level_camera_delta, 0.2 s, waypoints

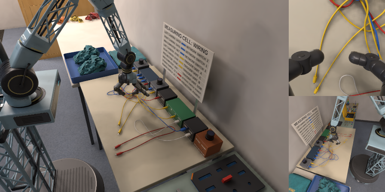R -96 813 1048, 1 100 0, 99 -1 12, 41, tips 0 -34 158, 30 124 157, 0 31 160, -30 122 160. Base. Camera 909, 1 62 79, 100 -1 0

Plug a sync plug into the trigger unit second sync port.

R480505435500514501495t500503500i500500500m500497500r500503497 B500500500
